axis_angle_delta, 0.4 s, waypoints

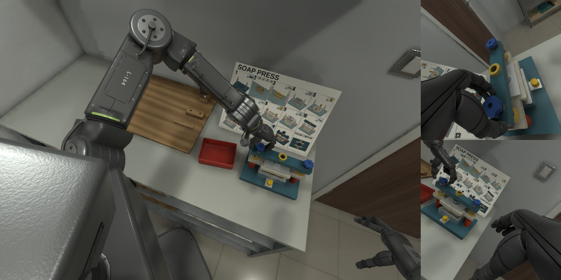R 542 -189 250, -10 27 -96, 72 68 12, 81, tips 13 -10 103, 18 89 104, 3 90 105, -11 90 102, -24 88 86. L 529 165 170, -2 1 -100, -90 44 3, 44, tips 13 -11 104, 20 -67 105, 6 -68 105, -8 -34 55, -18 -33 49. Base. Camera 187 -57 753, 29 47 -83, 88 -47 4

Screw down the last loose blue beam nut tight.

right position: 0.0 0.1 0.0; thumb: 0.0 0.0 0.0
left position: 0.5 0.0 0.3; rotation: 0.00 -0.02 1.00 59.8; thumb: 0.0 0.0 0.0; index: 0.0 0.0 0.0; ring: 0.0 0.0 0.1; little: 0.0 0.0 -0.1
base: 0.0 0.0 0.0
